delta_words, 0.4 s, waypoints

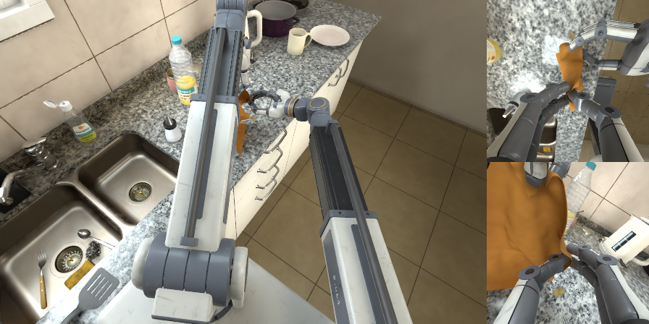R 27 608 681, -78 30 55, 37 -49 79, 0, tips 0 -5 147, 12 6 148, -12 6 147. L -25 529 635, 0 100 0, 83 0 -56, 0, tips 0 9 147, 12 -4 148, -12 -4 148. Camera 1634, 0 82 57, 100 0 0

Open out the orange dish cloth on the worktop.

R left 34 up 61 near 2 tipaway 19 ccw 4 tipright 20t500506497i500495498m500495498 L left 44 up 31 near 16 cw 19 tipleft 1 open 1t500495497i500504497m500506498
